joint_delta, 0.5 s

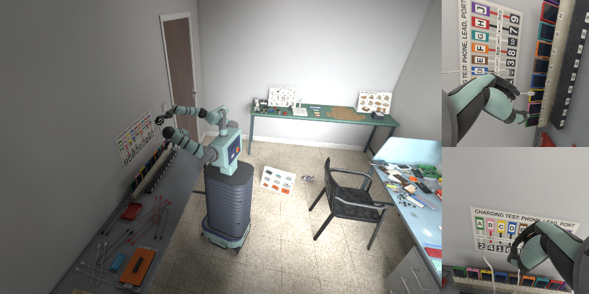R joints 112 22 -54 71 87 -81 112, 545 170 1315, 11 62 -77, 99 -2 13, 0, tips 14 34 90, 16 45 91, 5 38 54. L joints 127 50 -112 122 99 -105 119, 473 166 1097, 11 56 -82, -99 4 -11, 35, tips 13 -16 105, 18 -63 106, 3 -63 105. Torso joints 277. Base. Camera -648 1324 2147, 39 -74 -55, -89 -46 -1

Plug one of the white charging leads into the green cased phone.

R500499500499499501500500t501504498i501497498m500500500 L486246408267648363414489t500497500i500504500m500503500 B500500500
